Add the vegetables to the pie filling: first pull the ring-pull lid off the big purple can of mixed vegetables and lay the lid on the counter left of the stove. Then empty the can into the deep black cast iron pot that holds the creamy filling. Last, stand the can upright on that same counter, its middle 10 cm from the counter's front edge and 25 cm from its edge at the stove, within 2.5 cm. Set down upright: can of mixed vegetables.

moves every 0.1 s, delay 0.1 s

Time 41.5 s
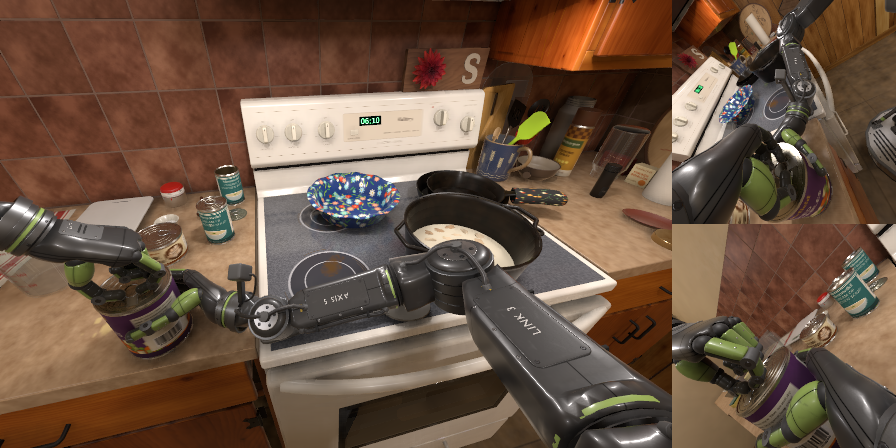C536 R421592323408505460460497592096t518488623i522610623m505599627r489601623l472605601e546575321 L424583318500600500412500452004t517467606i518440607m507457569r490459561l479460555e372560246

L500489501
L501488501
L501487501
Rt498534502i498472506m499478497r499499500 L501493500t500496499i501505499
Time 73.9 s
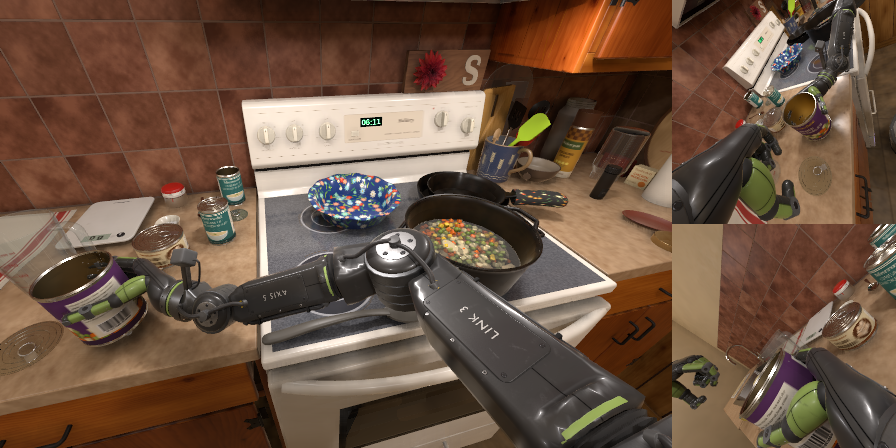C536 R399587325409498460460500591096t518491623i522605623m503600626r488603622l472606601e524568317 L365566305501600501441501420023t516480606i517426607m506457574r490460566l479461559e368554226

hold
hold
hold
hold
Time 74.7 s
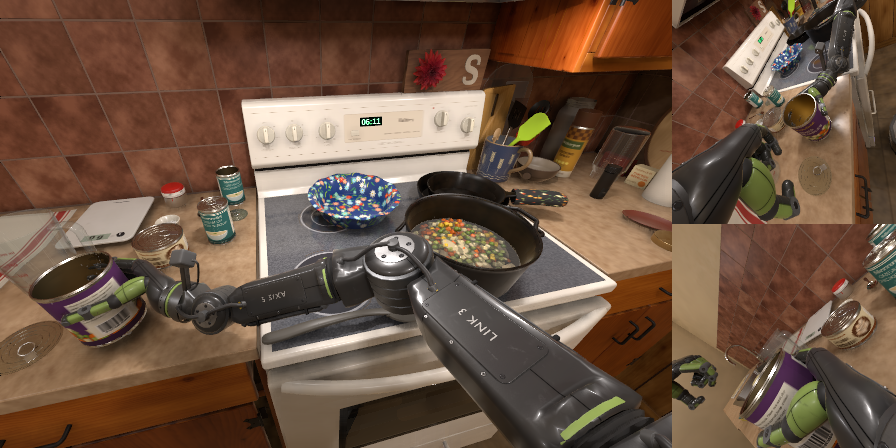C536 R399587325408498460460501592096t518491623i522605623m503600626r488603622l472606601e524569317 L364566305501600501441501420023t516480606i517426607m506457574r490460566l479461559e368554226

hold
hold
hold
hold
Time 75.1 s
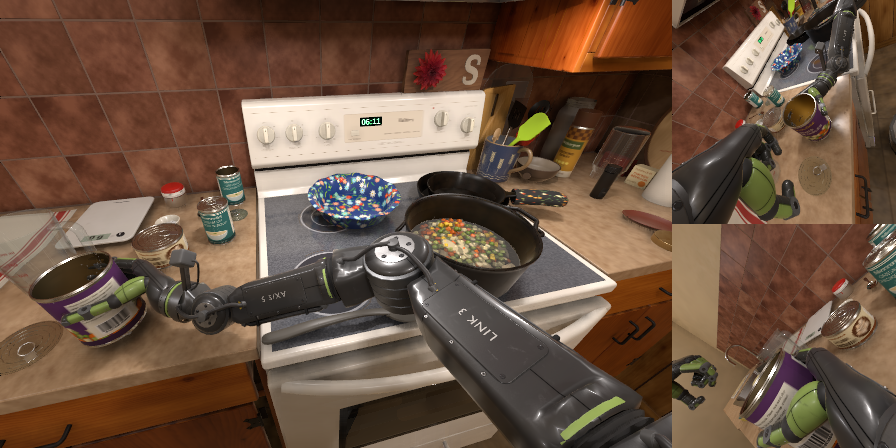C536 R399587325408498460460501592096t518491623i522605623m503600626r488603622l472606601e524569317 L364566305501600501441501420023t516480606i517426607m506457574r490460566l479461559e368554226

R502500499
R502503499e500509499
R501504499e500514498
R501504499e500514497
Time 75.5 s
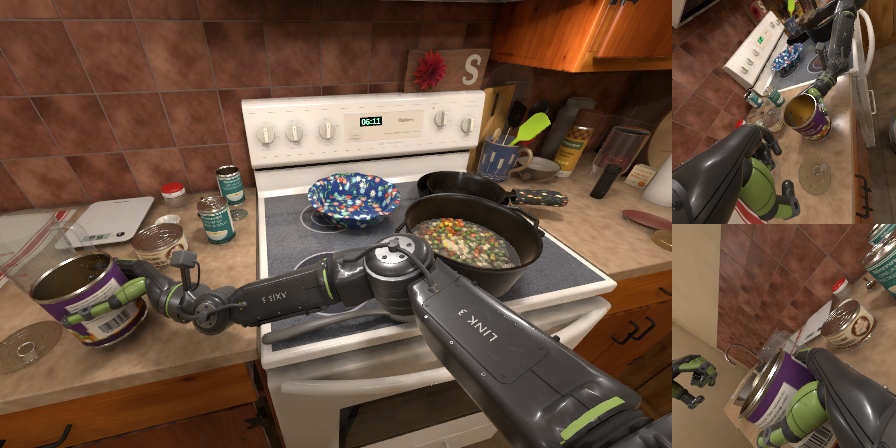C536 R399588325408498460460501592096t518491623i522605623m503600626r488603622l472606601e524570317 L364566305501600501441501420023t516480606i517426607m506457574r490460566l479461559e368554226

R501503500e500512497
R502503500e500512497
R502503499e500511497
R502502499e499510497
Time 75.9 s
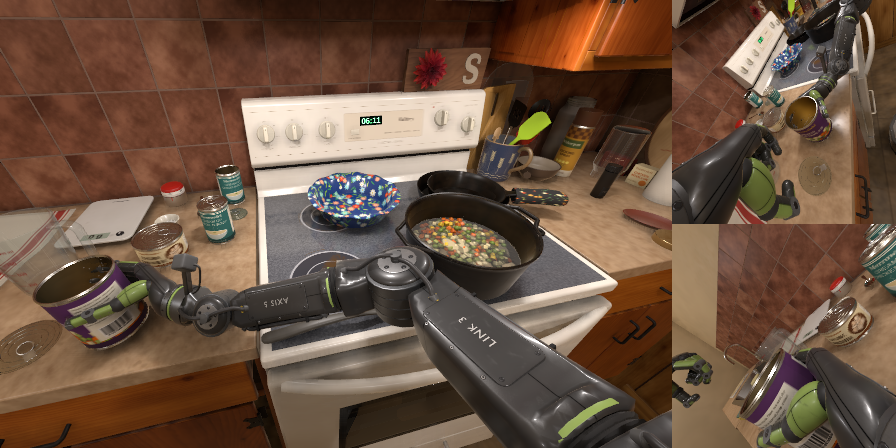C536 R395588323408498460460501592096t518491623i522605623m503600626r488603622l472606601e521574313 L360564303501600501440501420023t516480606i517426607m506457574r490460566l479461559e363552224

R501502499e499510497
R501503499e499509497
R501498499e499500499
R501498499500500500500e498495500
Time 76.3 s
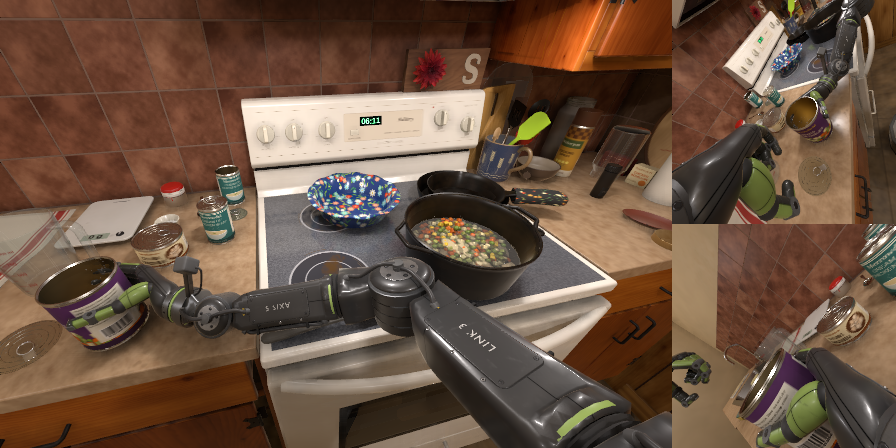C536 R399591326408497460460501592096t519491623i522605623m503600626r488603622l472606601e525579315 L364566305500600501441501420023t516480606i517426607m506457574r490460566l479461559e368554226

Re497497500
hold
hold
hold
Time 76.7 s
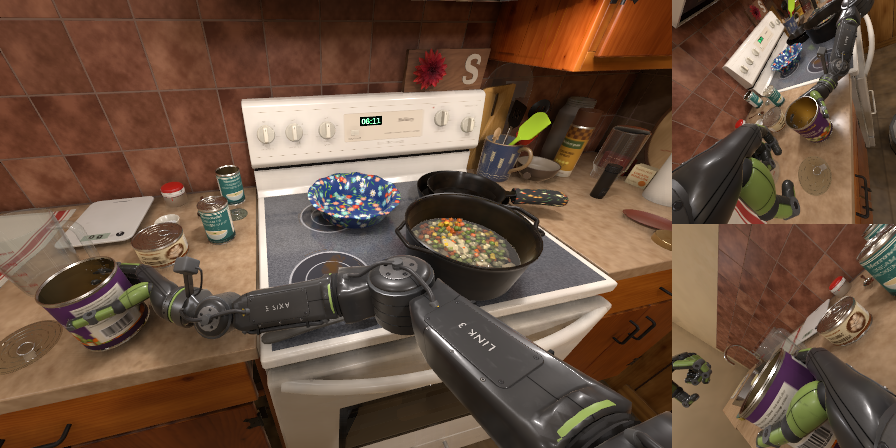C536 R399591326408497460460501592096t518491623i522605623m503600626r488603622l472606601e525578315 L364566305501600501441501420023t516480606i517426607m506457574r490460566l479461559e368554226

hold
Rt497534502m501475498
hold
hold
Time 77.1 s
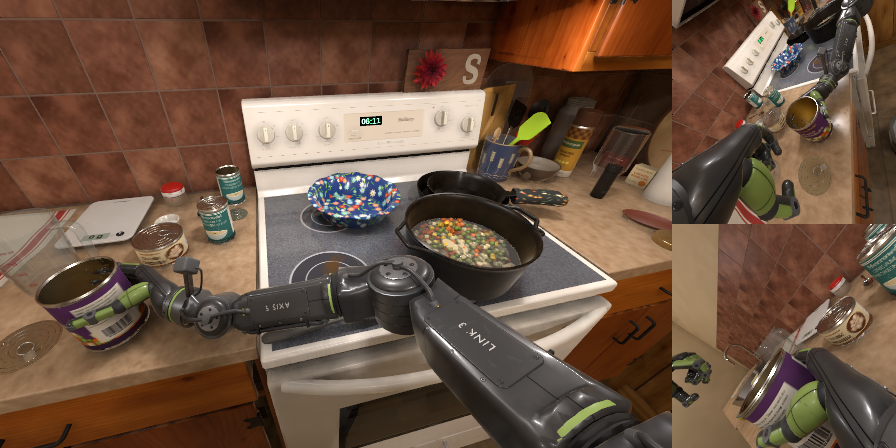C536 R399591326408497460460501592096t518491623i522605623m503600626r488603622l472606601e525578315 L364566305501600501441501420023t516480606i517426607m506457574r490460566l479461559e368554226

hold
hold
hold
hold
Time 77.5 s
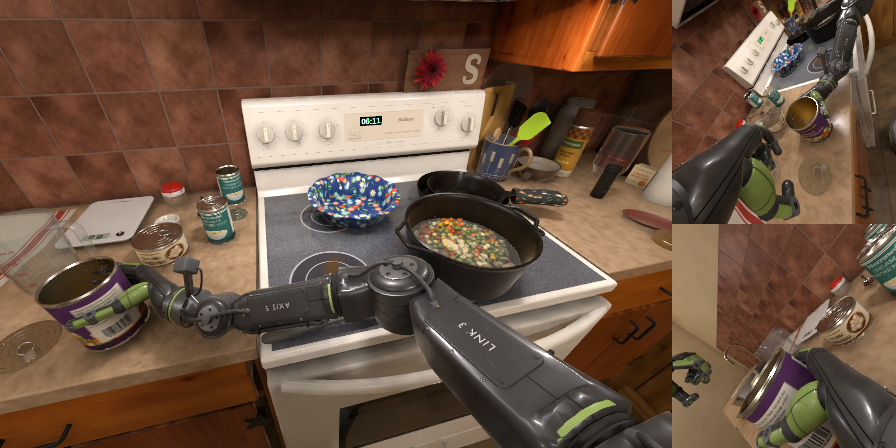C536 R399591326408497460460501592096t518491623i522605623m503600626r488603622l472606601e525578315 L364566305501600501441501420023t516480606i517426607m506457574r490460566l479461559e368554226

hold
hold
hold
hold
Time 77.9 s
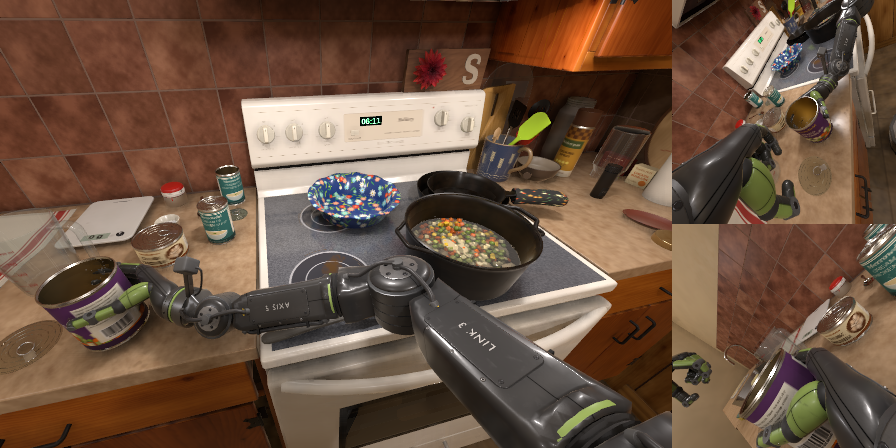C536 R399591326408497460460501592096t518491623i522605623m503600626r488603622l472606601e525578315 L364566305501600501441501420023t516480606i517426607m506457574r490460566l479461559e368554226

hold
hold
hold
hold
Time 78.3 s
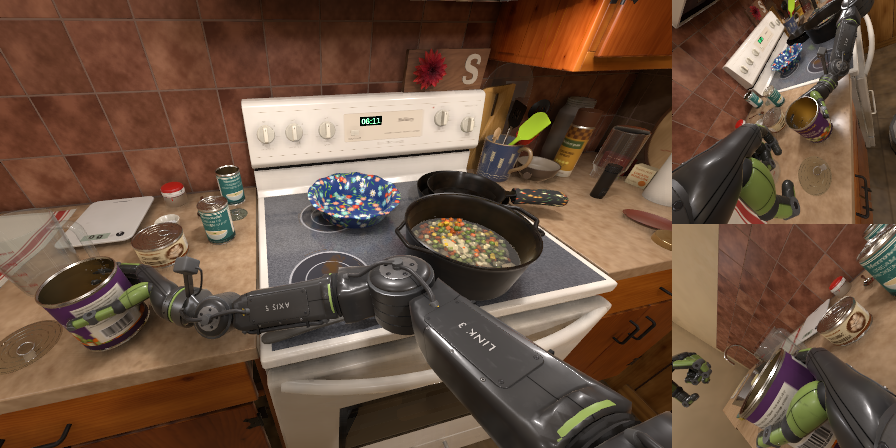C536 R399591326408497460460501592096t518491623i522605623m503600626r488603622l472606601e525578315 L364566305501600501441501420023t516480606i517426607m506457574r490460566l479461559e368554226

Rt497526503i499481504m501483499
Rt499510502i500493502m500492500r500499500
Rt500499500i500501500m500501500r500501500l500501499
Rt500498500i500503498m500503500r500503500l500503498
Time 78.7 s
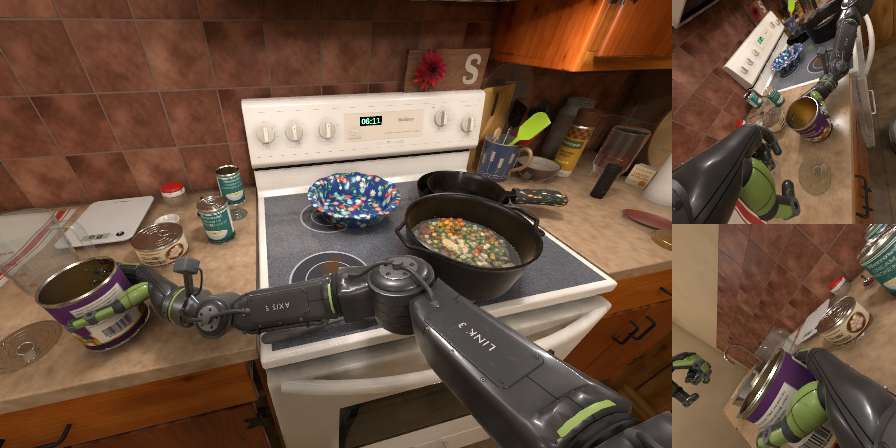C536 R399591326408497460460501592096t518490623i522606623m503601626r488603622l472606601e525578315 L364566305501600501441501420023t516480606i517426607m506457574r490460566l479461559e368554226

Rt500497499i500504497m500504499r500505498l500505497
Rt499490495i500515489m500516492r500515491l500510492
Rt502479486i499521484m501520487r500518488l499513489
Rt496482488i499516488m501514490r500514491l499509492
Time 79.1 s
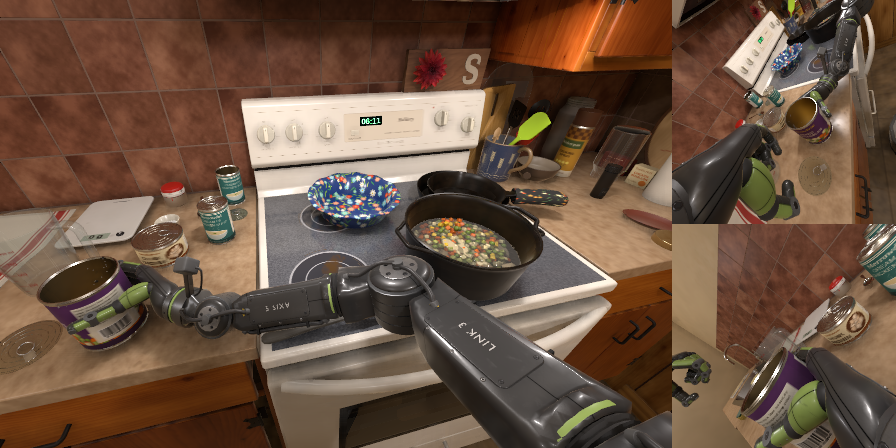C536 R399591326408497460460501592096t518483621i522614618m503609623r488610619l472612597e525578315 L364566305501600501441501420023t516480606i517426607m506457574r490460566l479461559e368554226

R502498499t496493494i499505497m501508495
R506496501t497501500i500496504m500502499e504502501
R511493503i500495506m500501500e510505502
R517488506t500502501i500496503e515498506
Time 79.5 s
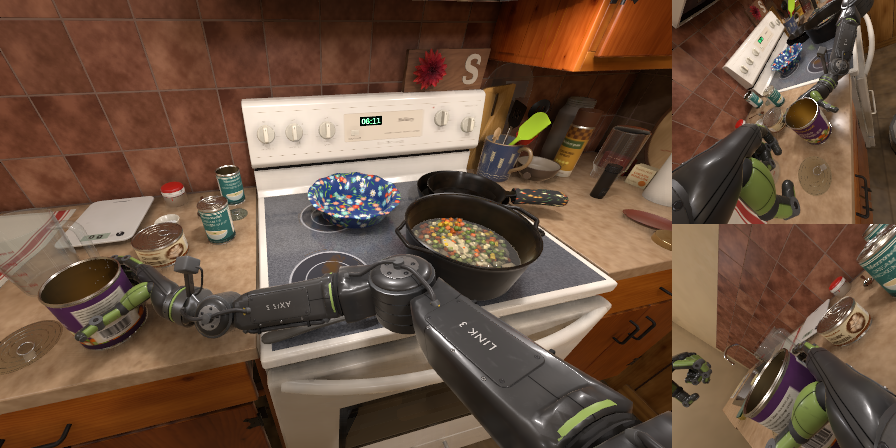C536 R400590326408497460460501592096t515468611i521627609m504624613r487624610l471621589e526578316 L364566305501600501441501420023t516480606i517426607m506457574r490460566l479461559e368554226

R522484508e520490509
R525478509
R524470509
R522463508
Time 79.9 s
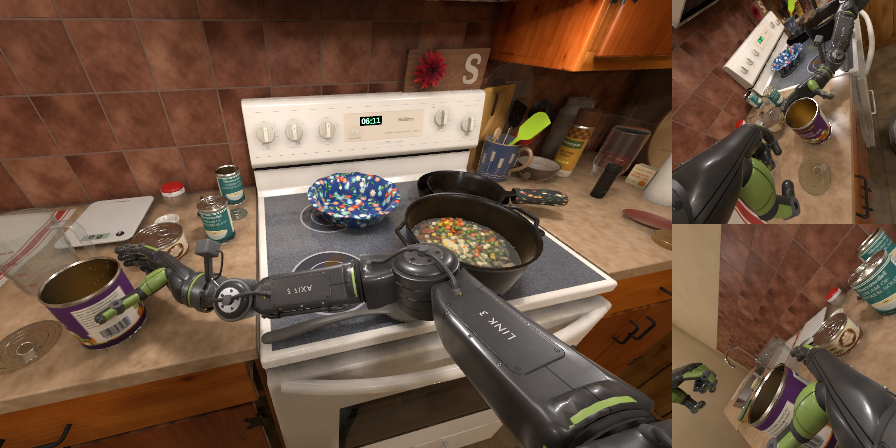C536 R409582330408497460460501592096t515470612i521623612m504624613r487624610l471621589e537570321 L364566305501600501441501420023t516480606i517426607m506457574r490460566l479461559e368554226

R520459507
R519457507
R519458507
R516465505
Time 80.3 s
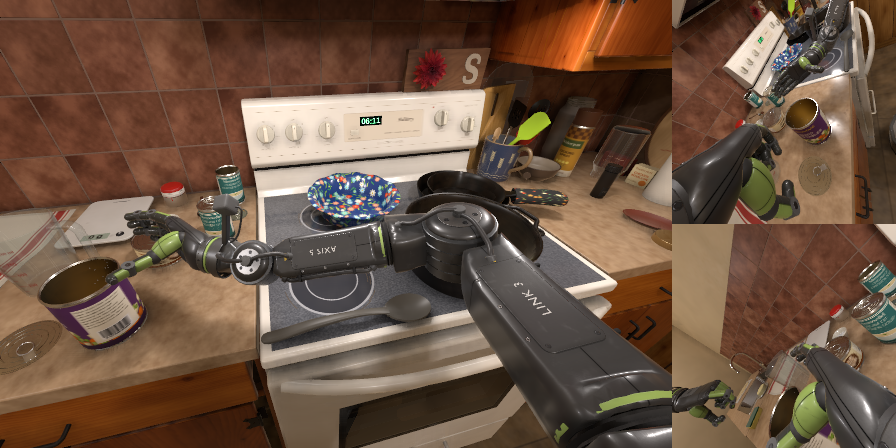C536 R417567333408497460460501592096t515470612i521623612m504624613r487624610l471621589e544558323 L364566305501600501441501420023t516480606i517426607m506457574r490460566l479461559e368554226

R512474503
R506485502
hold
hold
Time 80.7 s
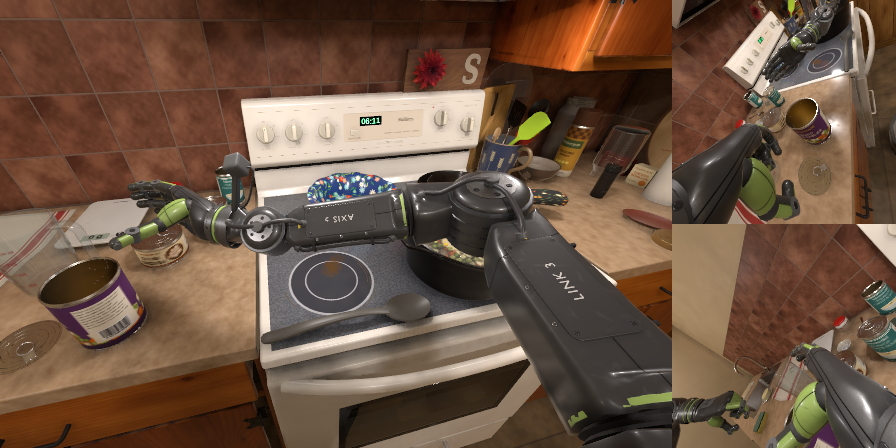C536 R421556335408497460460501592096t515470612i521623612m504624613r488624610l471621589e549549323 L364566305501600501441501420023t516480606i517426607m506457574r490460566l479461559e368554226

R502499499
hold
hold
hold
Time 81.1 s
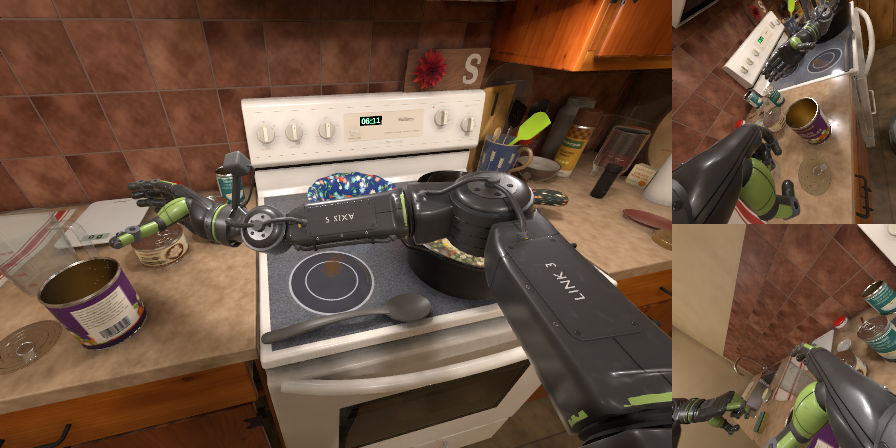C536 R422556335408497460460501592096t515470612i521623612m504624613r488624610l471621589e549549323 L364566305501600501441501420023t516480606i517426607m506457574r490460566l479461559e368554226

hold
hold
hold
hold
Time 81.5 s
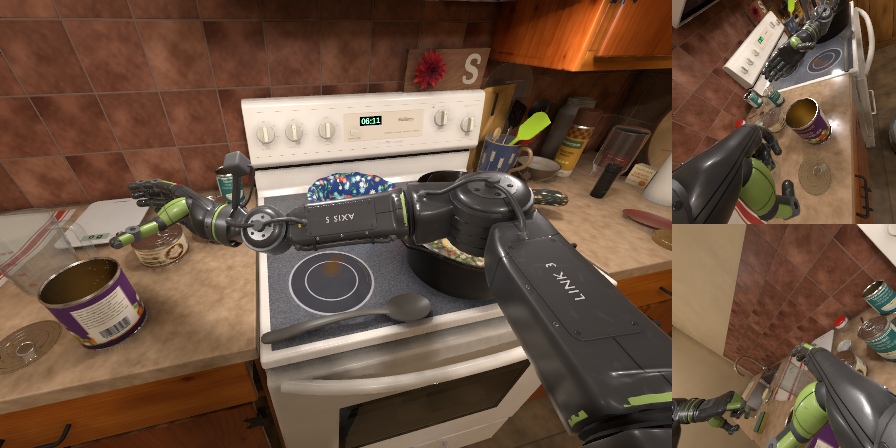C536 R422556335408497460460501592096t515470612i521623612m504624613r488624610l471621589e549549323 L364566305501600501441501420023t516480606i517426607m506457574r490460566l479461559e368554226

hold
hold
hold
hold
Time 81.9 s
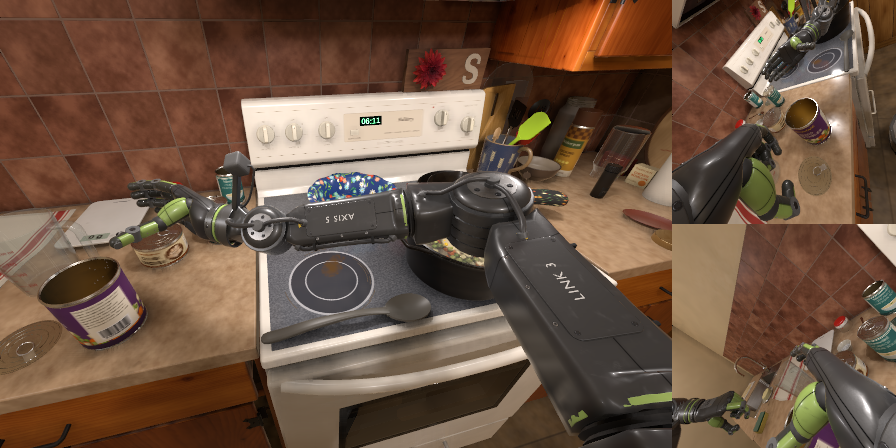C536 R422556335408497460460501592096t515470612i521623612m504624613r488624610l471621589e549549323 L364566305501600501441501420023t516480606i517426607m506457574r490460566l479461559e368554226

hold
hold
hold
hold
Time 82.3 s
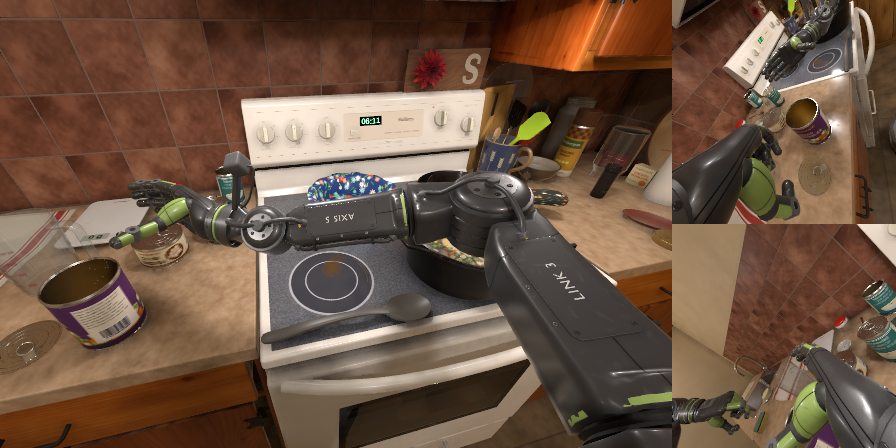C536 R422556335408497460460501592096t515470612i521623612m504624613r488624610l471621589e549549323 L364566305501600501441501420023t516480606i517426607m506457574r490460566l479461559e368554226

hold
hold
hold
hold
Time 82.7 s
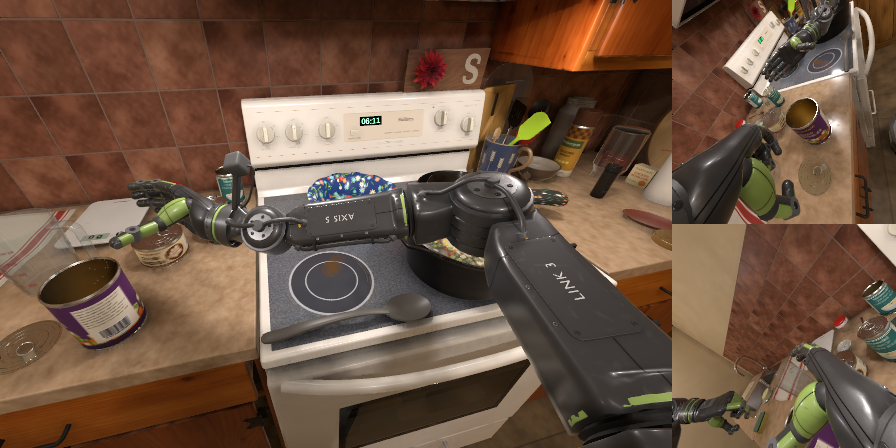C536 R422556335408497460460501592096t515470612i521623612m504624613r488624610l471621589e549549323 L364566305501600501441501420023t516480606i517426607m506457574r490460566l479461559e368554226

hold
hold
hold
hold
